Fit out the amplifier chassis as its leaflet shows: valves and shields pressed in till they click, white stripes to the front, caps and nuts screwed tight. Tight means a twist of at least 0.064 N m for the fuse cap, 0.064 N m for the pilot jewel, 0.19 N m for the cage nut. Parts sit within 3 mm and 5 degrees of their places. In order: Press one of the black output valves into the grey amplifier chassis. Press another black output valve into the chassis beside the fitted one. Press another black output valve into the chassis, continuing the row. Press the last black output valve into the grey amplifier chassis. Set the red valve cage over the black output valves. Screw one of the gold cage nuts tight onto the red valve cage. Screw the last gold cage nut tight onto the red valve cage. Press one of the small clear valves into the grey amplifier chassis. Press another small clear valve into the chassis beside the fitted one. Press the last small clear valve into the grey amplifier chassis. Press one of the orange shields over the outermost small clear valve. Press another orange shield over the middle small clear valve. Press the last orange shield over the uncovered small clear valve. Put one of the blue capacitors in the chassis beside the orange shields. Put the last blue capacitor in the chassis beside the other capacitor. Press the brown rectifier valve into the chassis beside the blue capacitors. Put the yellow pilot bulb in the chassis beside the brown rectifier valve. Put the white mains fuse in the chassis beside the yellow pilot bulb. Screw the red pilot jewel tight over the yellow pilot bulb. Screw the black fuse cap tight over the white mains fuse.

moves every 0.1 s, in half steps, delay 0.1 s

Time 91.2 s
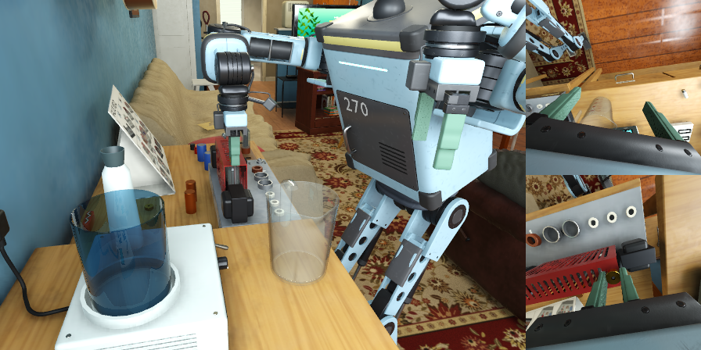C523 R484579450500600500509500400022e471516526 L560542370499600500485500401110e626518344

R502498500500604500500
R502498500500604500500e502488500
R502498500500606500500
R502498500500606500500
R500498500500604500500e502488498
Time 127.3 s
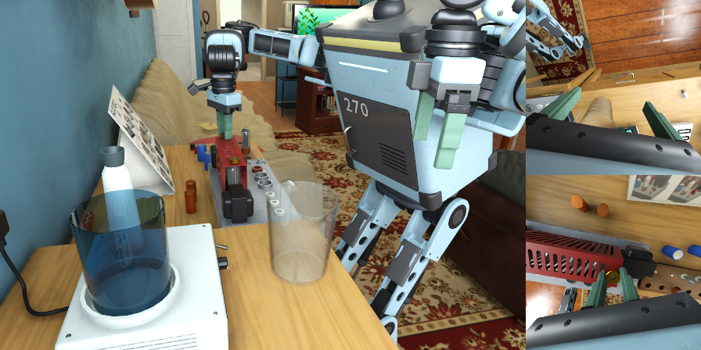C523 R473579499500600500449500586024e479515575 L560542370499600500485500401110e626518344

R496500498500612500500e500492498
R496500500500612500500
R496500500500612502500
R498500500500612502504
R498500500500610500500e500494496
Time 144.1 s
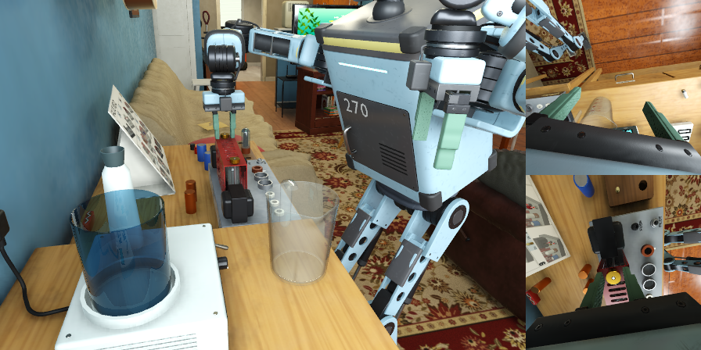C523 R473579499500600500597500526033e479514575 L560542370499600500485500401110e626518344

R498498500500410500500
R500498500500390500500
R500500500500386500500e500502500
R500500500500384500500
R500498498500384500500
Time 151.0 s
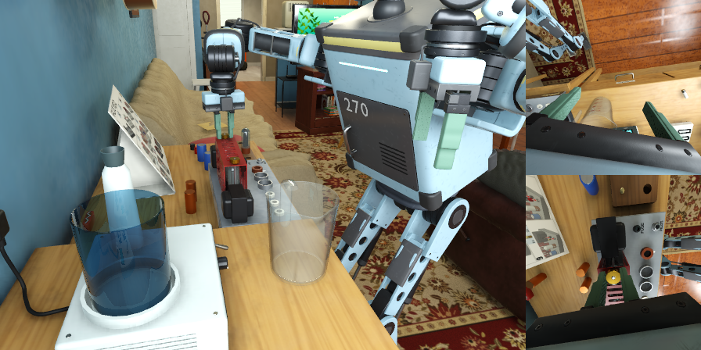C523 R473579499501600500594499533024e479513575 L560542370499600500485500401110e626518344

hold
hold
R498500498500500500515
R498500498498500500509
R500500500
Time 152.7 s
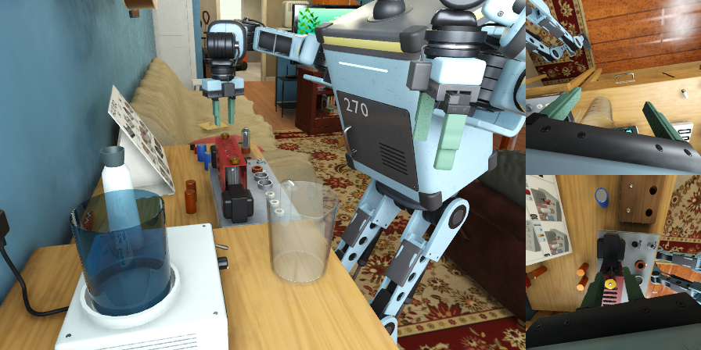C523 R472572510500600500584500554033e486514586 L560542369499600500485500401110e626518344

R494542612502434500500
R494542612502434500500
R494540610500434500500
R494542612500434500500
R494542612502434500500e588534545
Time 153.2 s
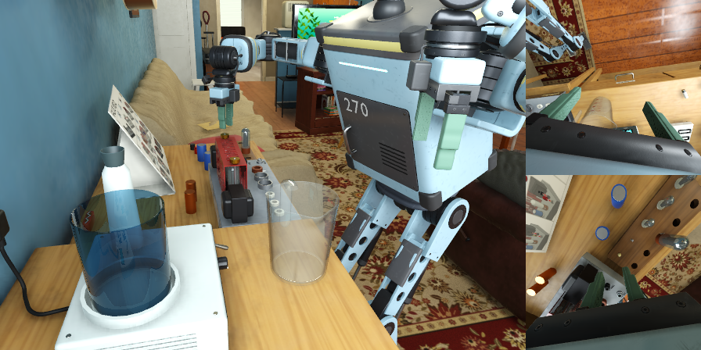C523 R470583541500600500538500592033e508526608 L560542370499600500485500401110e626518344

R494540604502438500500
R493540590500444500500
R494546568500458502500
R496554544500472502500
R497546522500486500500
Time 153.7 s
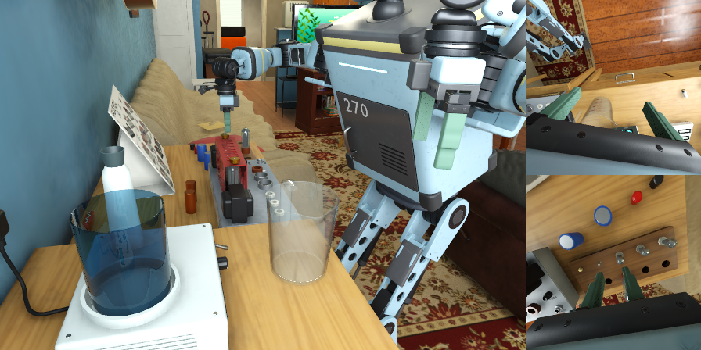C523 R469595566500600500487500599033e526532617 L560542370499600500485500401110e626518344

R500534508
R500516500
hold
R500500500
hold
R500502500
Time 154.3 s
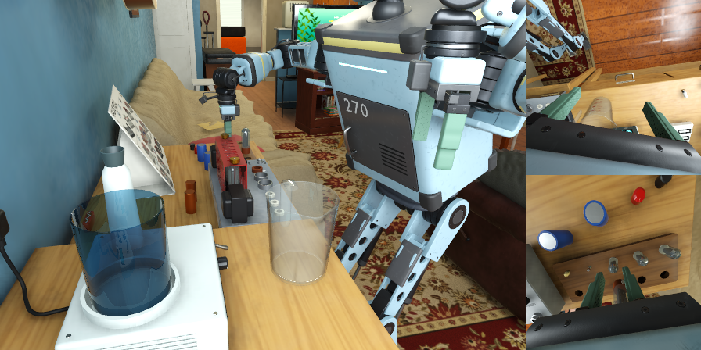C523 R468603569500600500481500598033e526532617 L560542370499600500485500401110e626518344

R500514500
R500528498
R498540498e490504495
R498544500
R500536502
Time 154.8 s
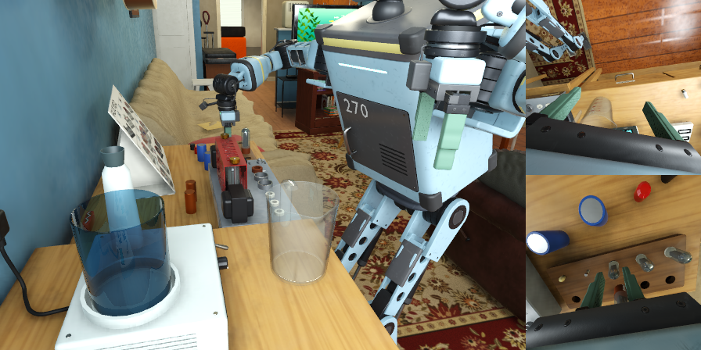C523 R468609569500600500481500598033e525532616 L560542370499600500485500401110e626518344

R502526502
R502514500
R500504500
hold
hold
R500500500500500500483
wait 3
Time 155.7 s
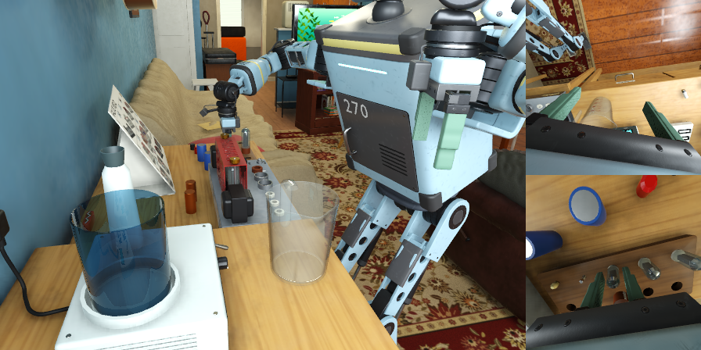C523 R468614569500600500481500598033e523532616 L560542370499600500485500401110e626518344

hold
hold
R500500500502500500493
hold
hold
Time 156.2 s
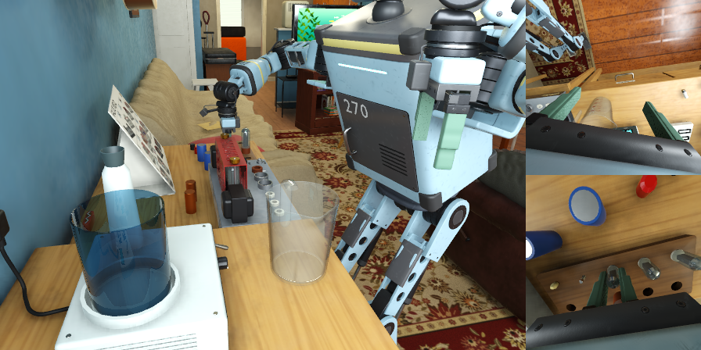C523 R468614569500600501481499598020e523532616 L560542370499600500485500401110e626518344

hold
R500480500
R500454498
R502422498
R504400492500496500500e524508505
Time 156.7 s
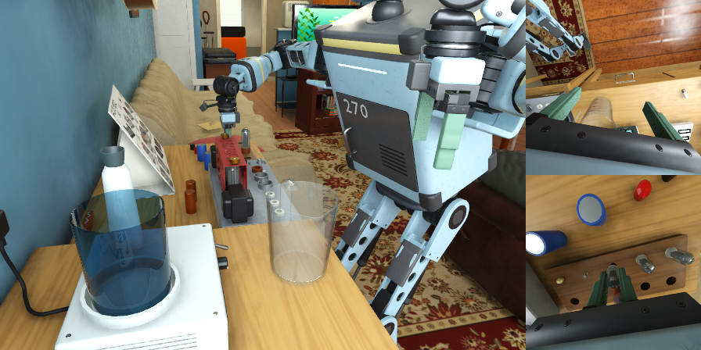C523 R468607569500600501481499598020e524532616 L560542370499600500485500401110e626518344

R510396464500484500500
R518408433500470500500
R529442405500456498500
R536472388500446498500
R541488378500444498500
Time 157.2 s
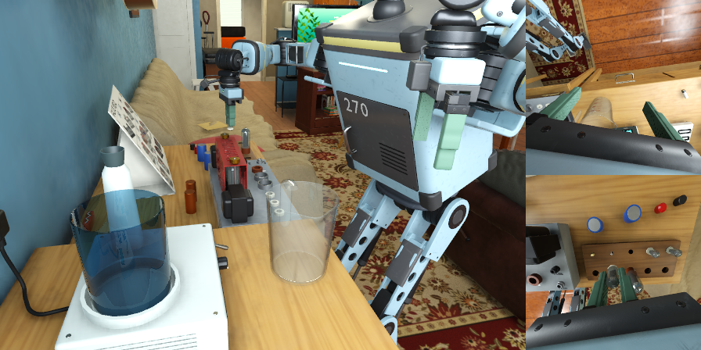C523 R473585553499600500457499590020e522530615 L560542370499600500485500401110e626518344

R541488374500444498500
R539486374498444500500e398462430
R539488376498444500500e398454412
R537490378498444500500e403458401
R539492378500442498500e406464383
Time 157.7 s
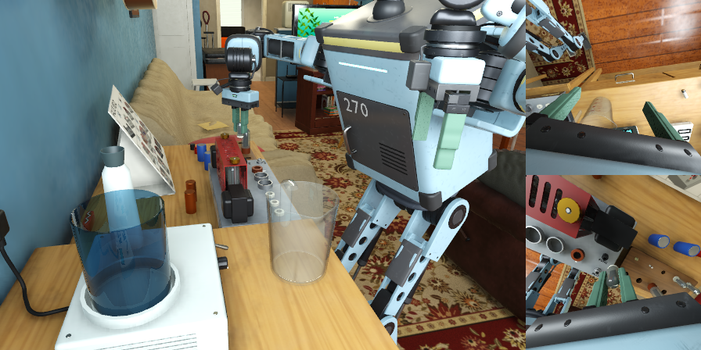C523 R484582520499600501417499556020e496521598 L560542370499600500485500401110e626518344

R538492380500442498500e418466378
R540490380498444498500e433470368
R543488378498444500500e445474361
R543490376498444500500e457480360
R541490376498444500500e474484356
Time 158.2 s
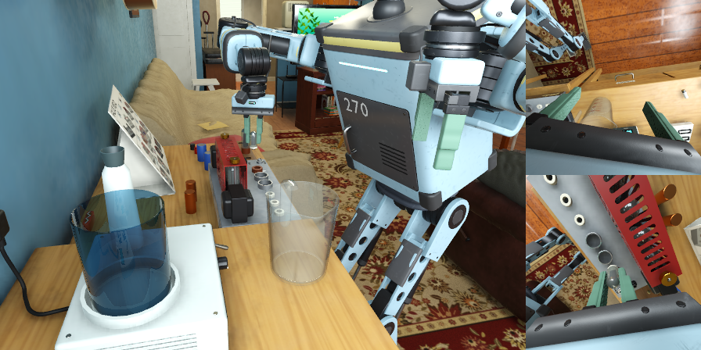C523 R495579487500600501400500506020e475512564 L560542370500600500485500401110e626518344

R541494378498444498500e488492357
R539492378498444500500
R534492380498444500500
R534502382498446500500
R532520394498452500500
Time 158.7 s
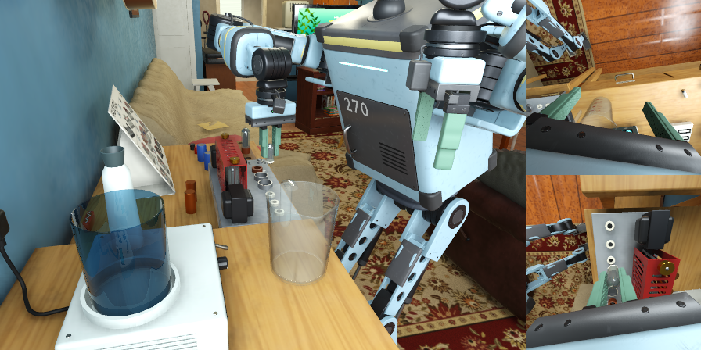C523 R506577454500600501411500455020e472510526 L560542370499600500485500401110e626518344

R522546419498464500500
R511566450500478500500e513538447
R503576476500490500500e505538472
R500570494498496500500e503536486
R498554500
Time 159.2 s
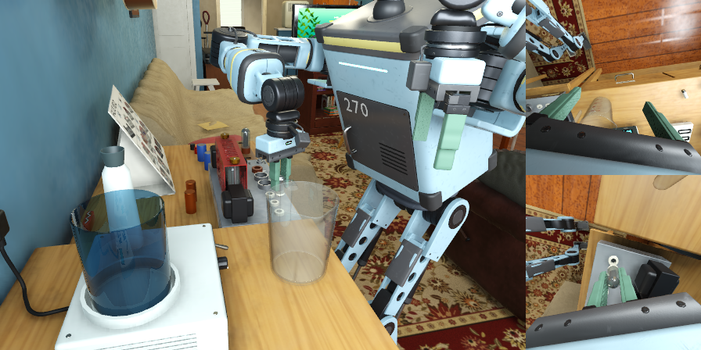C523 R511592439500600501425501434020e477519506 L560542370499600500485500401110e626518344

R498540502
R498522502
R500506500
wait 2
R500500500
R500502500
R500506500
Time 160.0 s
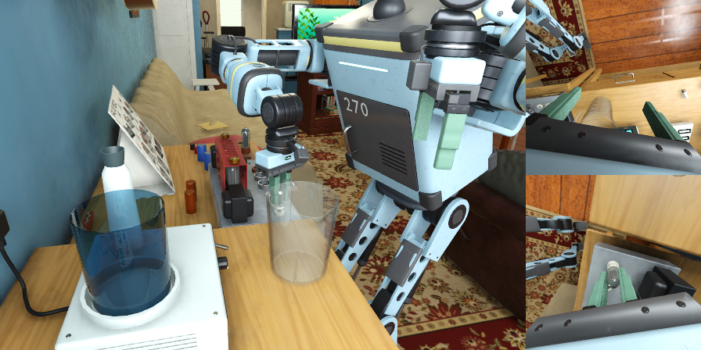C523 R510599439500600500425500434020e477524505 L560542370499600500485500401110e626518344

R500508500
R500512500
R500514500
hold
hold
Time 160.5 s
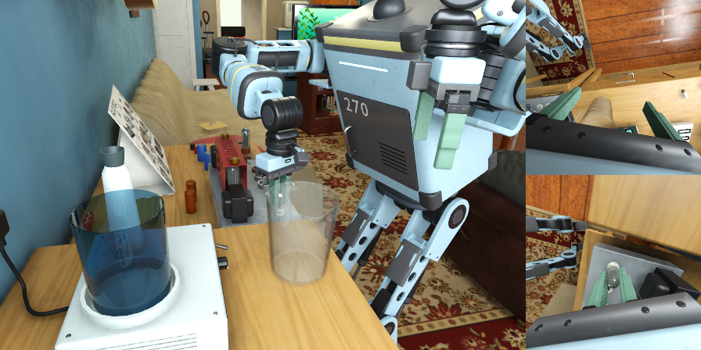C523 R511601439500600500425500434020e477525505 L560542370499600500485500401110e626518344

hold
R500508500
R500510498
R500514498
R500516498
hold
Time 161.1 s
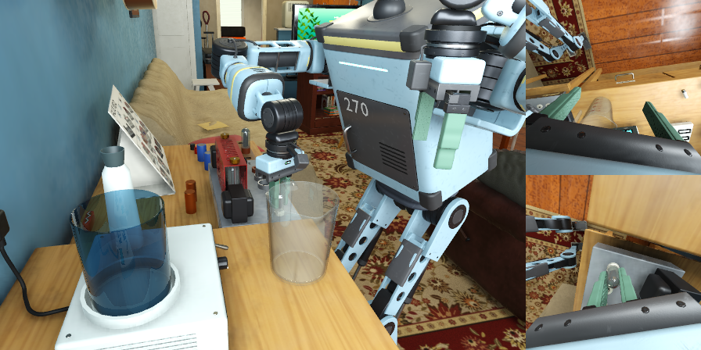C523 R511602439500600500425500434020e477525505 L560542370499600500485500401110e626518344

R500510498
R500506498
R500500498
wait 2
R500500498500500500514
R500500498500500500511
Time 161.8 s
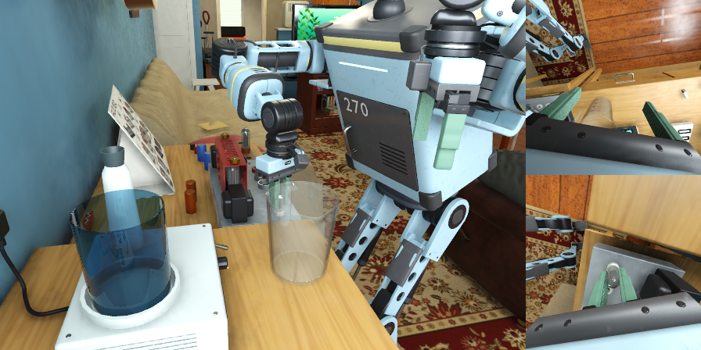C523 R511602439500600501425501434020e477525505 L560542370499600500485500401110e626518344

hold
hold
hold
hold
R502478500
R502452500
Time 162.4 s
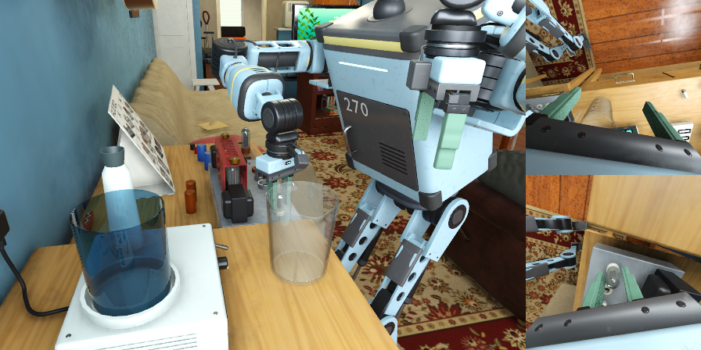C523 R511602439500600501425501434031e477525504 L560542370499600500485500401110e626518344

R500420504
R495402516
R483410549
R471434585500500500500e479454589
R462464610
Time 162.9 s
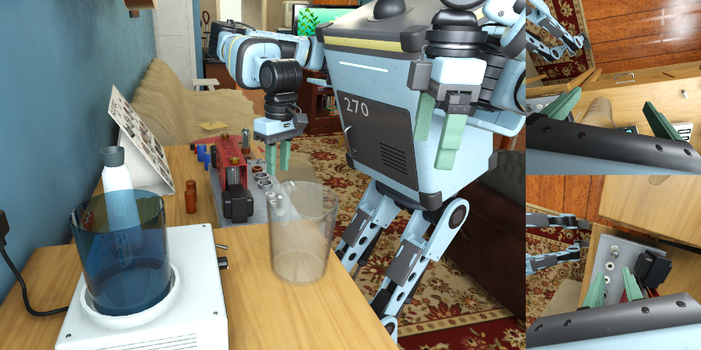C523 R508580446500600500425500434031e475514511 L560542369499600500485500401110e626518344

R459488624
R461496628
R463496628e504498642
R463500628
R463502626
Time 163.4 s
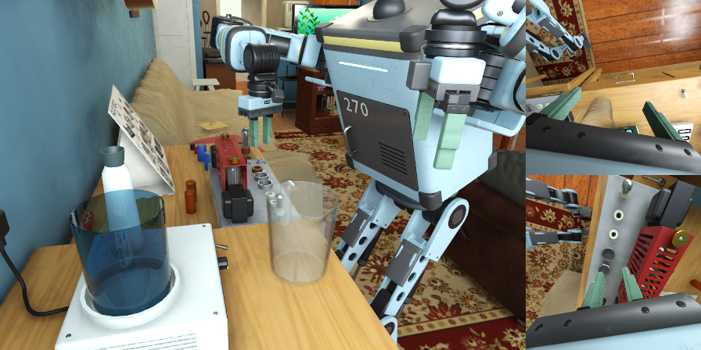C523 R498576479500600499425500434031e472511547 L560542370499600500485500401110e626518344

R461506626
R461506624
R461504624
R461500624
R461498624
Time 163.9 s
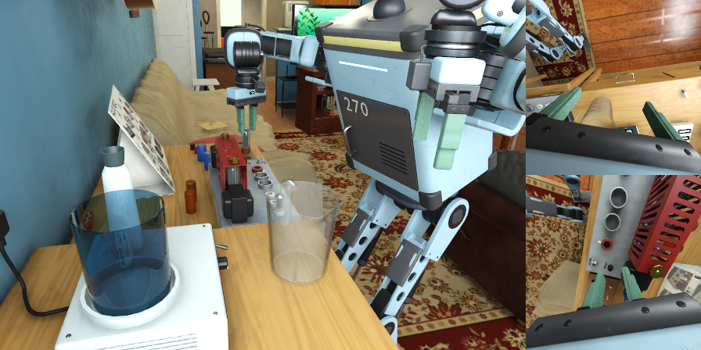C523 R488577512500600500425500434031e485518586 L560542370499600500485500401110e626517344

R461498624
R459498624
R459496628
R461498628e597534551
R461500626e584536539 Le496506496
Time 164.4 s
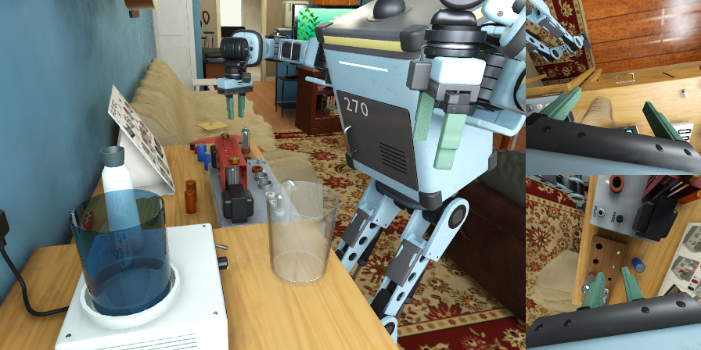C523 R477576546500600499425500434031e513526611 L560542370499600500485500401110e626517344

R459500624e569530524
R458502618e553520517
R464524606e543516512
R471546591
R479564563
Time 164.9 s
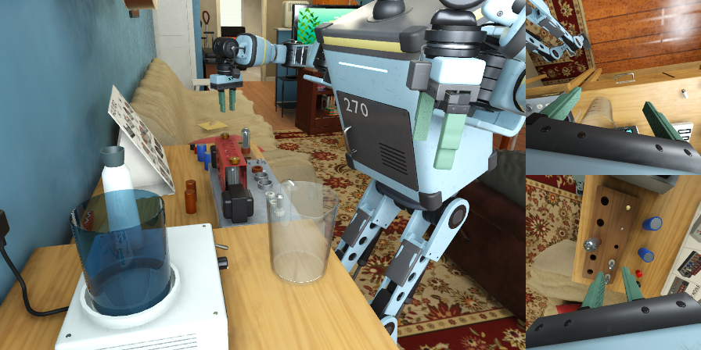C523 R467579576500600499425500434031e531533618 L560542370499600500485500401110e626518344

R486574535
R491576514
R496572504e494502496
R500558500e496506498
R500540500
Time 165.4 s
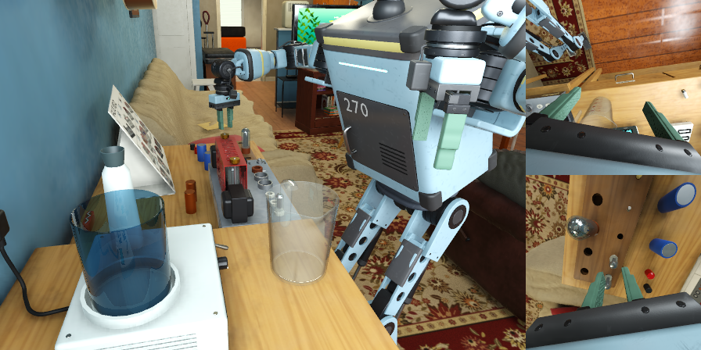C523 R465598583500600500425501434031e533533619 L560542370499600500485500401110e626518344

R500520500
hold
hold
R502516500500500500503
R502530500
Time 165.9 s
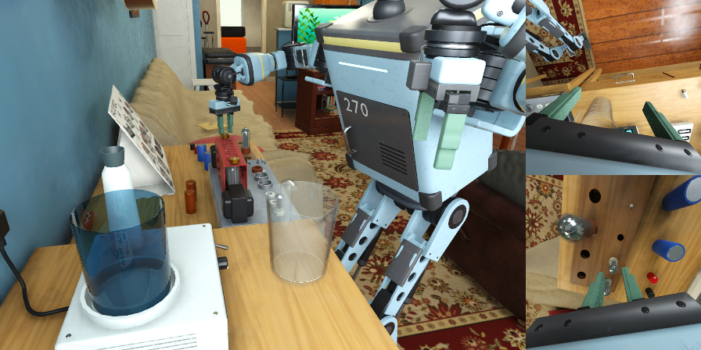C523 R465602583500600500425500434031e532534619 L560542370499600500485500401110e626518344

R500540500
R500544500
R500538500
R500526502
R500514502
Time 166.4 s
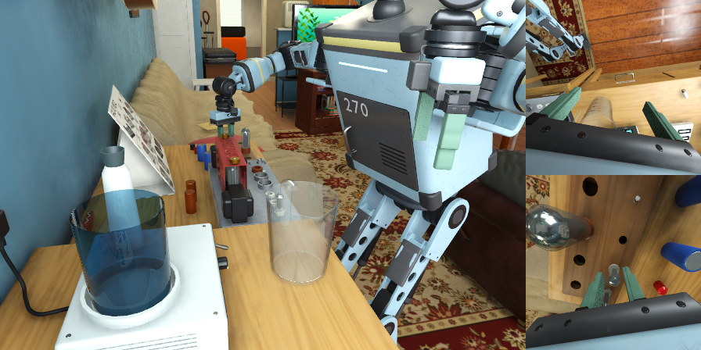C523 R465613583500600500425500434034e529533618 L560542370499600500485500401110e626518344

hold
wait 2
R500498498500500500482
hold
R500500500
hold
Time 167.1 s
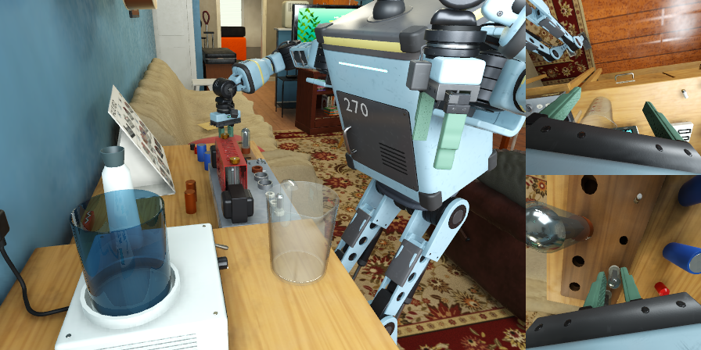C523 R465614583500600500425500434021e529533618 L560542370499600500485500401110e626518344

hold
R500500500500500500494
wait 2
R500480502
R502456500e520506505
R505430490e520510505
R507414474e514506505
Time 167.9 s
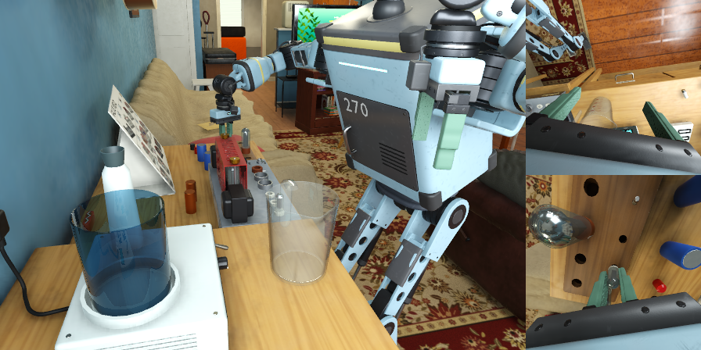C523 R465609583500600500425500434019e531533618 L560542370499600500485500401110e626518344

R519420441e496498500
R529438407e476494495
R534460392e457488488
R536476386e447484485
R538484384e433480476
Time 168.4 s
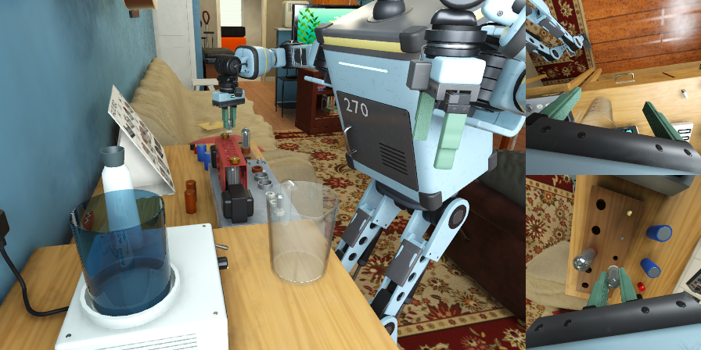C523 R471591565500600501425500434019e528533617 L560542370499600500485500401110e626518344

R538486382498500500500
R538486380
R539488378
R538488380
R536486380e397460408
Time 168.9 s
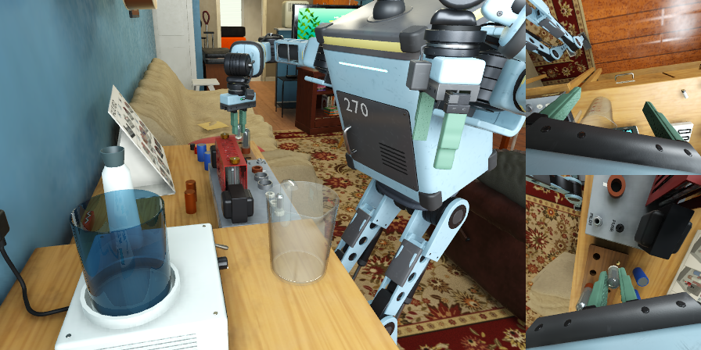C523 R481587534499600501425500434019e505525606 L560542370499600500485500401110e626518344

R536488380e401458395
R534488382e410464379
R536490382e423466372
R538488382
R540484380
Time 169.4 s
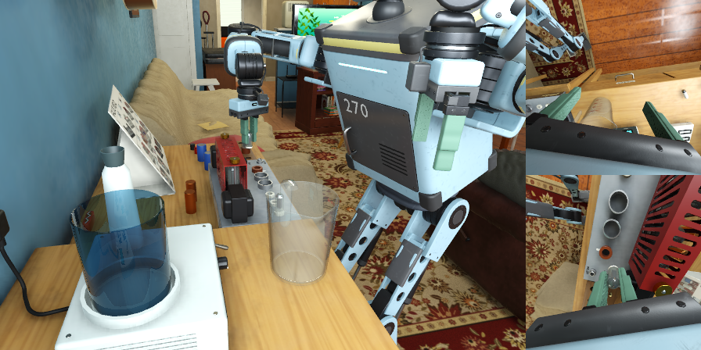C523 R491584502500600501425500434019e480516576 L560543370500600500485500401110e626518344

R542488380
R540486380e480480357
R538488382e493480363
R536492384
R536504392
